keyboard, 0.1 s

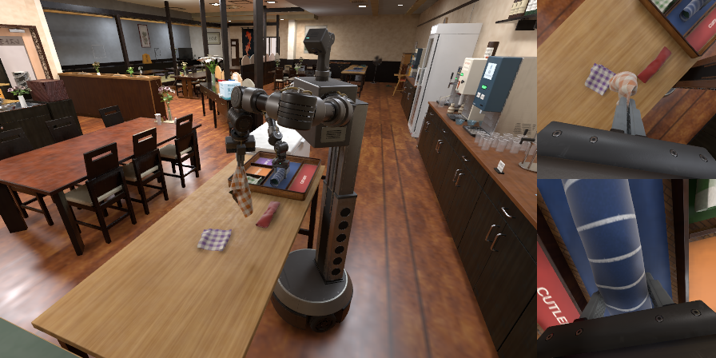R 87 817 1663, 0 100 0, -93 0 36, 59. L -112 435 1006, -6 95 30, 98 0 20, 2. Base. Camera 841, 0 45 89, 100 0 0

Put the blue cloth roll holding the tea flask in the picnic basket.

R> f1 x5 L> x2
